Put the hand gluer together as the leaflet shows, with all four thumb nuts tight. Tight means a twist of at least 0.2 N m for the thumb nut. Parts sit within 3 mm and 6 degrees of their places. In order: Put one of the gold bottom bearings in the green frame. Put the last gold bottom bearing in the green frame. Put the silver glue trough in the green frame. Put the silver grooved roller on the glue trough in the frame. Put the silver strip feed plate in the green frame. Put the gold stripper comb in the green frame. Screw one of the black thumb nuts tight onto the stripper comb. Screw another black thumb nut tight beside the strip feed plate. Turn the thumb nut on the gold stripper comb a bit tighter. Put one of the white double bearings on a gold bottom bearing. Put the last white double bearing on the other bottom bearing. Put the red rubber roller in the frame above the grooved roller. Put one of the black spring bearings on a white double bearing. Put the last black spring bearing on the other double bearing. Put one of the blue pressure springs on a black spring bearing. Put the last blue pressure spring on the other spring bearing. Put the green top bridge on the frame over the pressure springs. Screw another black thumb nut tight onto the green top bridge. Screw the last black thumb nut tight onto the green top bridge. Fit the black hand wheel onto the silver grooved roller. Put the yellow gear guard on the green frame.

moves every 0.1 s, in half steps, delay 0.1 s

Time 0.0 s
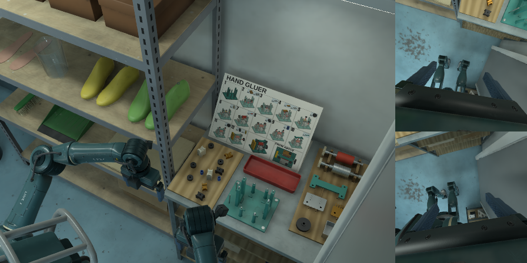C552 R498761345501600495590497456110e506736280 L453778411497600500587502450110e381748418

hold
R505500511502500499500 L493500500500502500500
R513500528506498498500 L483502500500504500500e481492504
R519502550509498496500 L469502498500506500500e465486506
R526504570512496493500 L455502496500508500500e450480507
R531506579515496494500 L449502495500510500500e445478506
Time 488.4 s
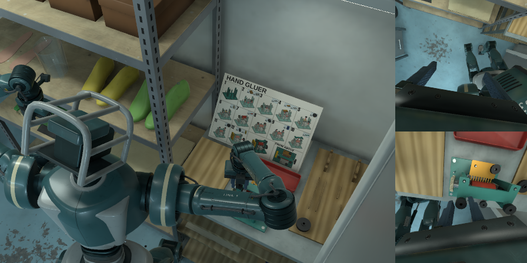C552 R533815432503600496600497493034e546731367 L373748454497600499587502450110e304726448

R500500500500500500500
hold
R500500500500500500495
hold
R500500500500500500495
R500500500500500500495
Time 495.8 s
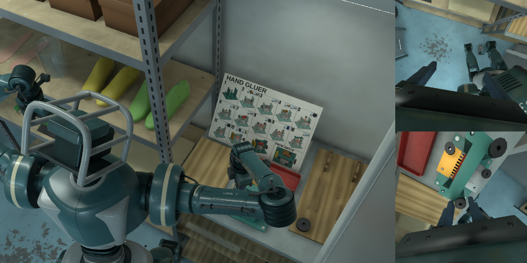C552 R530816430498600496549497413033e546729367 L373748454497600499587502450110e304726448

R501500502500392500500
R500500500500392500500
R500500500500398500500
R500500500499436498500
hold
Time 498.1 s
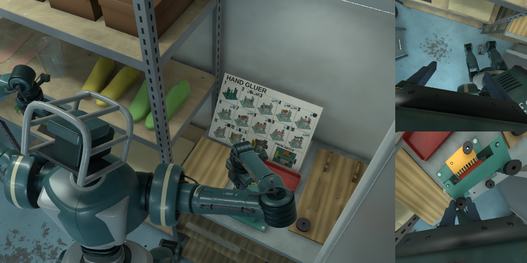C552 R530816431498600496544497410025e546729368 L373748454497600499587502450110e304726448

R500500500500610500500
R502500499500608500500
R502500499500610500500
R500500497500610500500
R500500497500610500500
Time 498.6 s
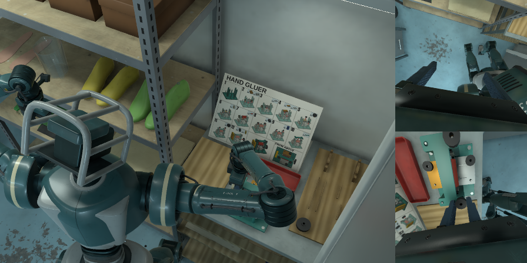C552 R527816432495600499446497416025e546729368 L373748454497600499587502450110e304726448

R500500497500608500500
R500500497500608500500
R500500497500608500500
R500500497500608500500
R500500497498610501500
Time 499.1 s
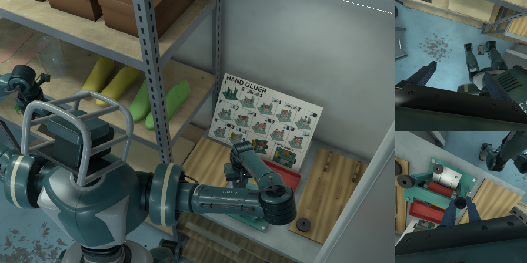C552 R527816436498600505401497513025e546727369 L373748454497600499587502450110e304726448

R499500498498608501500
R499500498500610500500e499502498
R499500498500608500500
R499500498500608500500
R499498498500610500500
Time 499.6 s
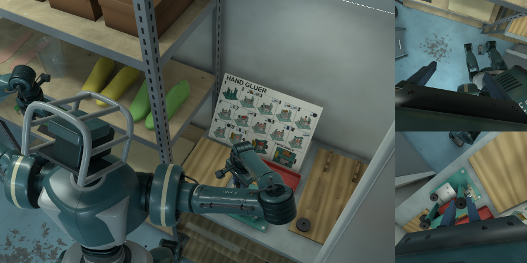C552 R530816438502600505450497587025e545727369 L373748454497600499587502450110e304727448

R499498498500610500500
R497498500500610500500
R497498500500608500500
R497500500501608502500
R499498498501610502500
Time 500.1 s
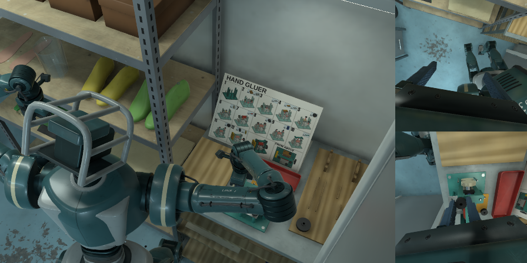C552 R533816436505600501549497587025e545725370 L373748454497600499587502450110e304727448

R499498498500602500500
R499498498500564500500
R499498498500522500500
hold
hold
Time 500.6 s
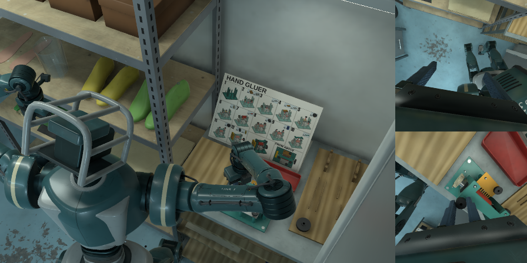C552 R534816434505600498589497545025e544724370 L373748454497600499587502450110e304727448

R499498498500500500514
R499498498500500500508
hold
hold
R501502502500492500500
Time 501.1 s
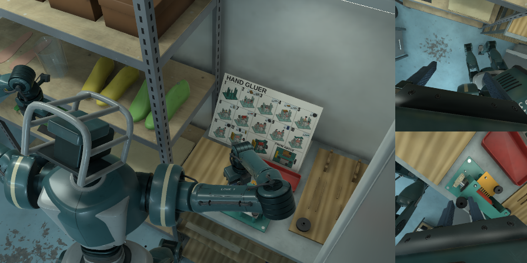C552 R534816434505600498589497545033e544723370 L373748454497600499587502450110e304727448

R498502501500454500500e506512498
R500500500500412500500
R501500502500394500500
R500500500500392500500
R500500500500392500500
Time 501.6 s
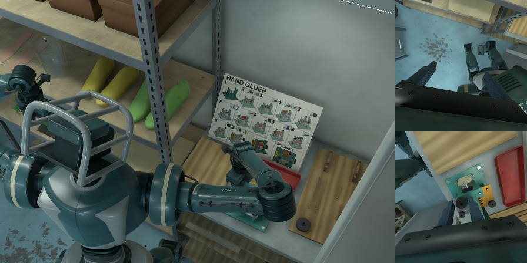C552 R533816436505600501544497590033e545725370 L373748454497600499587502450110e304726448

R500500500500392500500
R500500500500390500500
R500500500500390500500
R500500500500392500500
R500500500500392500500
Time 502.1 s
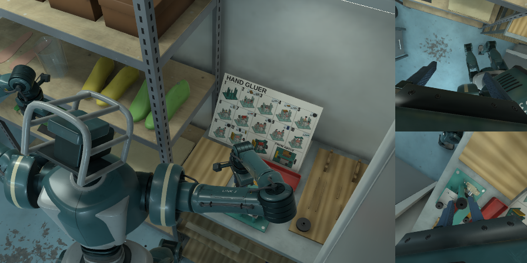C552 R530816437501600504446497584033e546726369 L373748454497600499587502450110e304726448

R500500500500392500500
R500500500500392500500
R500500500500392500500e501510494
R500500500500392500500
R500500500500390500500
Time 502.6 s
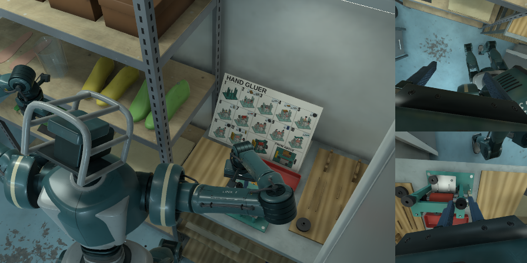C552 R527816436497600503400497498033e546728369 L373749454497600499587502450110e304727448

R500500500500392500500
R500500500500392500500
R500500500500390500500
R500500500500390500500
R500500500500392500500
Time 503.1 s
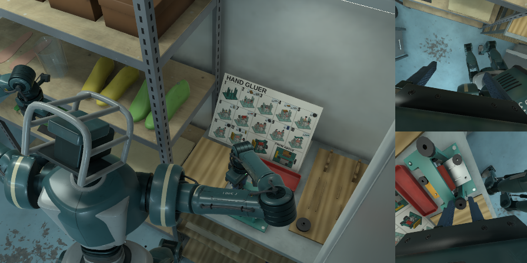C552 R527816432496600499450497413033e546729368 L373748454497600499587502450110e304727448

R500500500500392500500
R500500500500390500500
R500500500500392500500
R500500500498392501500
R500500500498390501500
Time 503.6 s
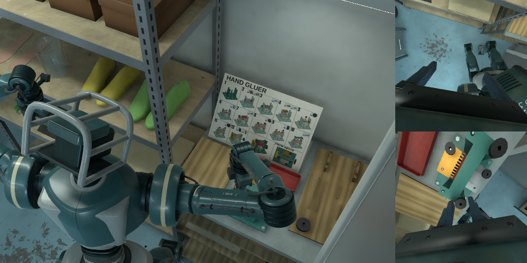C552 R530816430499600496548497412033e546729368 L373748454497600499587502450110e304727448

R501500502500390500500
R500500500500392500500
R500500500500400500500e502510496
R500500500500438500500
R500500500500478500500
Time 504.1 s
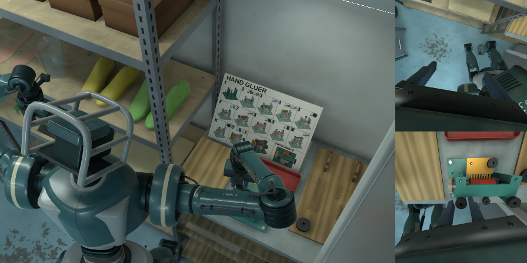C552 R533816432503600496599497489033e546731367 L373748454497600499587502450110e304727448

R500500500500496500500
hold
hold
R500500500500500500495
hold
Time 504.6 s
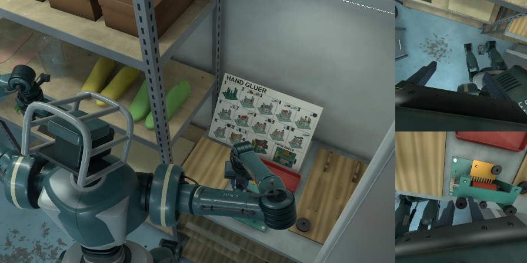C552 R533816432503600496600497493029e546731367 L373748454497600499587502450110e304727448

R500500500500500500495
hold
R500500500500500500495
hold
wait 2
R500500500500546500500
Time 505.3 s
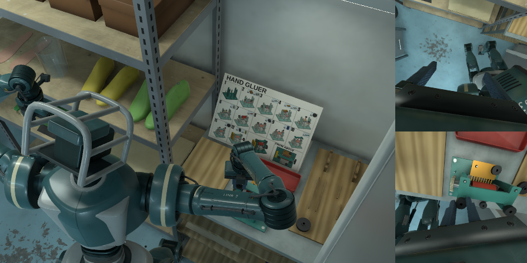C552 R533816432503600496600497494024e546731367 L373748454497600499587502450110e304727448

R499500498500592500500
R500500500500608500500
R500500500500610500500
R500500500500610500500
R500500500500608500500
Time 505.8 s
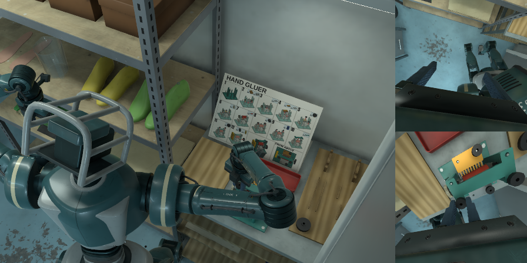C552 R531816431499600495561497421024e546730368 L373748454497600499587502450110e304727448

R500500500500608500500
R502500499500610500500
R500500497500608500500e500500497
R500500497500610500500
R500500497500610500500
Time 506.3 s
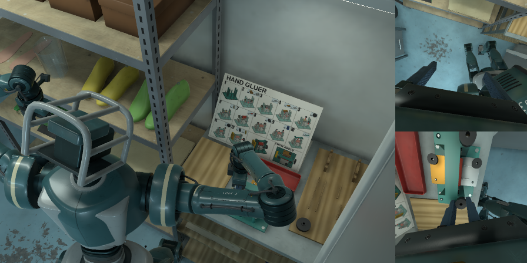C552 R527816432495600499455497411024e546729368 L373748454497600499587502450110e304726448

R500500497500610500500
R500500497500610500500
R500500497500608500500
R500500497500608500500
R500500497500610500500
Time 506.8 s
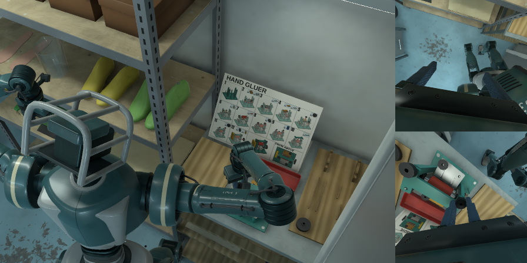C552 R527816435496600503402497482024e546728369 L373748454497600499587502450110e304726448

R500500497498610501500
R499500498498610501500
R499500498500608500500e499500498
R499500498500604500500
R499500498500578500500
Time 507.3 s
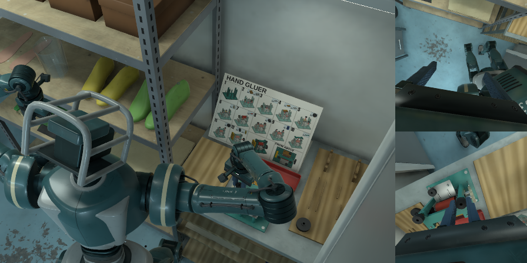C552 R530816438501600505441497580024e545727369 L373749454497600499587502450110e304727448

R499500498500552500500
R499500498500540500500
R499500498500536500500
R500500500500486500500
hold
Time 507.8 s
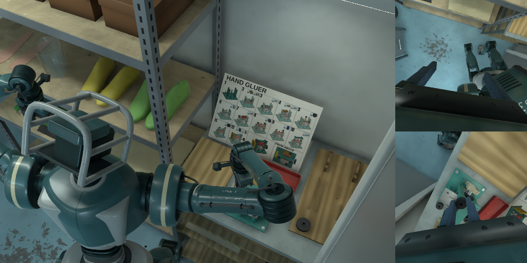C552 R531816438503600504470497595024e545726369 L373748454497600499587502450110e304727448

hold
hold
hold
R500500500500498500490
hold
hold
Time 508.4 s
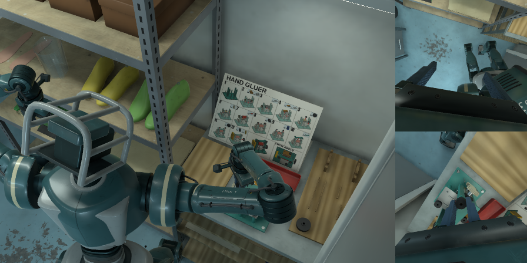C552 R531816438502600505459497591023e545727369 L373748454497600499587502450110e304727448

R500500500500502500500
R500500500500512500500
R500500500500522500500
R500500500500528500500
R500500500500530500500
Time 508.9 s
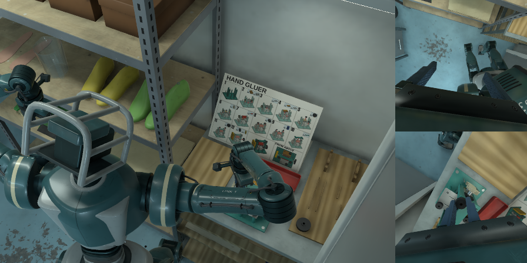C552 R531816438503600504471497596023e545726370 L373748454497600499587502450110e304727448

R500500500500528500500
R500500500500528500500
R500500500500530500500
R500500500500530500500
R500500500500528500500
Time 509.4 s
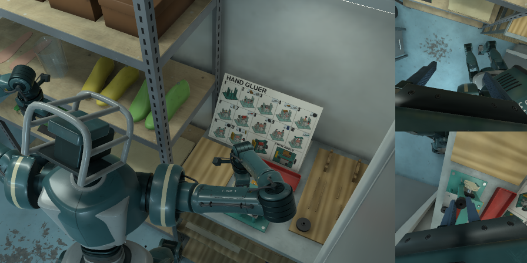C552 R532816437504600503497497600023e545726370 L373748454497600499587502450110e304727448

R502500499500528500500
R502500499500528500500
R500500500500528500500
R500500500500530500500
R500500500500530500500
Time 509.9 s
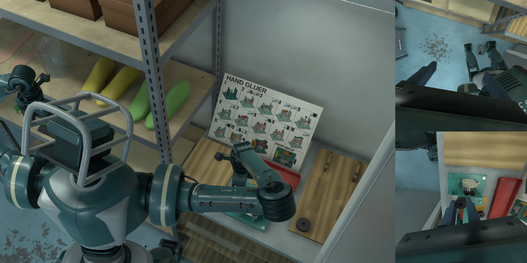C552 R533816437505600502523497597023e545725370 L373748454497600499587502450110e304727448

R500500500500528500500
R500500500500528500500
R500500500500530500500
R500500500500530500500
R498500501500528500500
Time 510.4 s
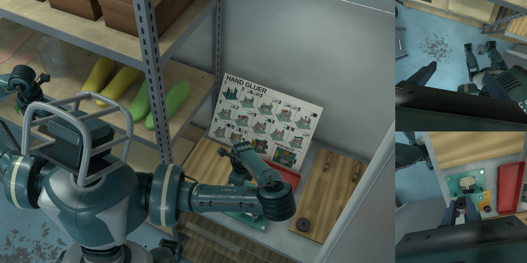C552 R533816436505600501550497587023e545725370 L373748454497600499587502450110e304727448

R498500501500528500500
R498500501502528499500
R500500500502530499500
R500500500500530500500
R501500502500528500500
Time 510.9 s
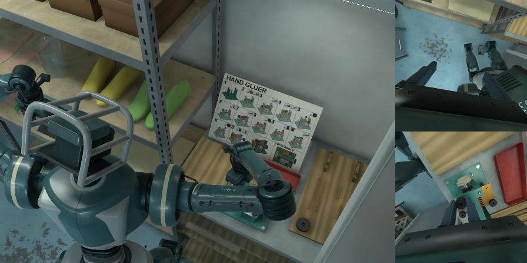C552 R534816435505600499570497571023e545725371 L373748454497600499587502450110e304727448

R501500502500528500500
R501500502502528499500
R501500502502518499500
hold
hold
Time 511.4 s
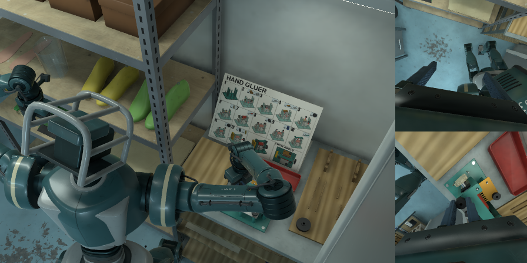C552 R534816435505600499580497560023e545724371 L373748454497600499587502450110e304727448

R501500502500504500500
R501500502500506500500
R501500502502506499500
R501500502502506499500
hold
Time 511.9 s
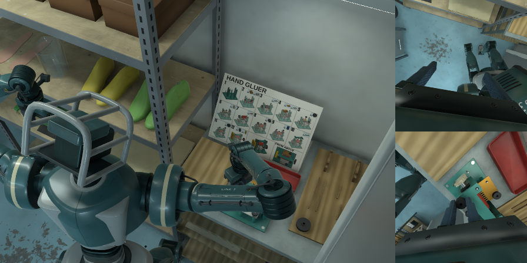C552 R534816434505600499582497557023e545724371 L373748454497600499587502450110e304727448

hold
R501500502500504500500
R501500502500506500500
R501500502502506499500
R500500500502506499500
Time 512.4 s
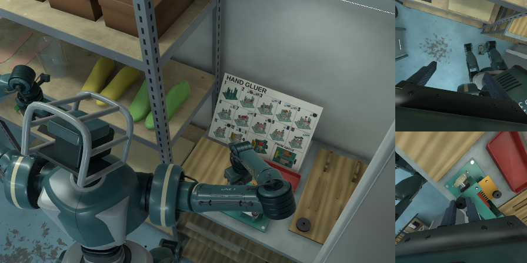C552 R534816434505600499583497555023e545724371 L373748454497600499587502450110e304727448

hold
hold
R501500502500504500500
R501500502500506500500
R501500502500506500500
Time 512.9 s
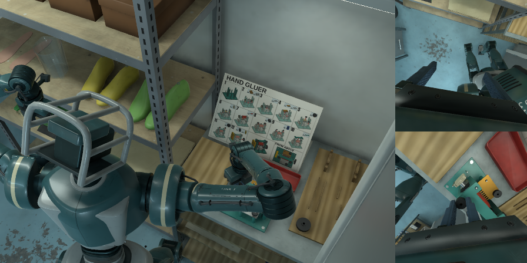C552 R534816434505600498585497553023e545724371 L373748454497600499587502450110e304727448

R500500500500506500500
hold
R500500500500504500500
hold
hold
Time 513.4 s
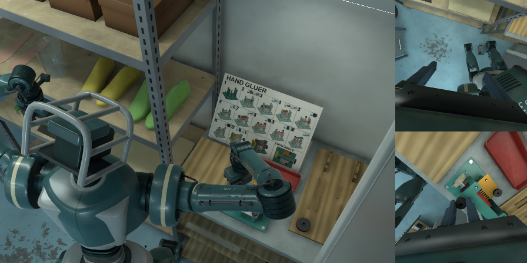C552 R534816434505600498586497551023e545724371 L373748454497600499587502450110e304727448

R501500502500502500514
R501500502500502500513
hold
hold
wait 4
R500486500500498500500
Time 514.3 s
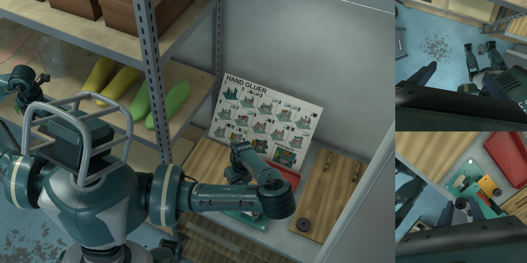C552 R534816434505600498586497550036e545724371 L373748454497600499587502450110e304727448

R502470499500494500503e491492481
R512462496501492502500
R529464492502490503508
R549474486504488502500
R560486481504490502507
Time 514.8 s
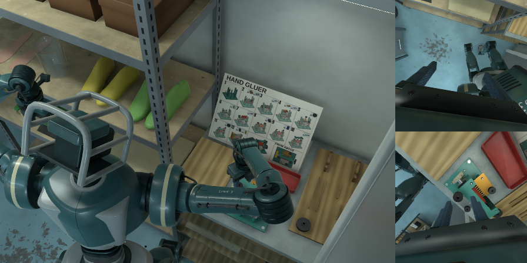C552 R538808433504600500583497556045e540720364 L373748454497600499587502450110e304727448

R565496477505492504500
R566502479506494505507
R566504479509496506500
R566506479509496506507
R567506476506496505500
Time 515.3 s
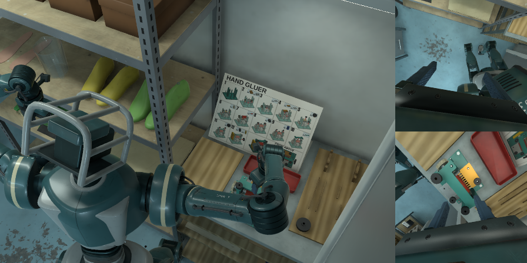C552 R556808428499600507579497561063e538721358 L373748454497600499587502450110e304727448

R565508477506496505506
R563510478508496504500e506526488
R562512480509498506500
R556524479510500507500
R550538481510500507500
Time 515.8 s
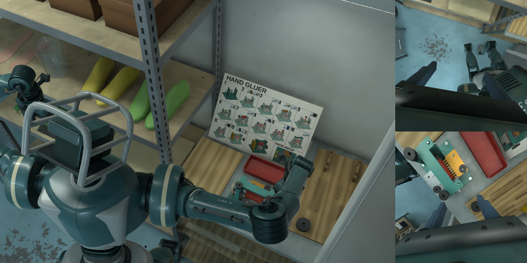C552 R574811422493599514577497563072e540728355 L373748454497600499587502450110e304727448

R546546481510500507500
R546546479511500509500
R546544479511500509500
R546544479513500508500
R546546481513500508500
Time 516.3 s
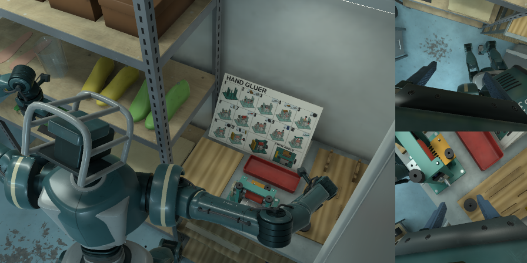C552 R588825416483595526578496563072e545738358 L373748454497600499587502450110e304727448

R543548481511500509500
R528554487511500509500
R509560496514500509500
R501552502511500509500
R501538502508500507500
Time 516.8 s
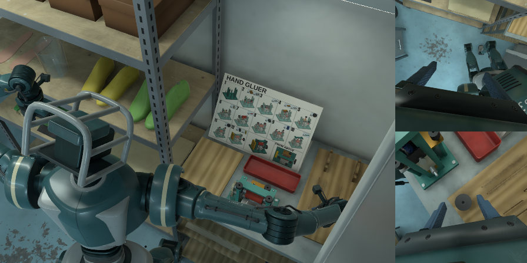C552 R594838413475590537578496563072e550750366 L373748454497600499587502450110e304727448

R500520500
hold
hold
R500500500
hold
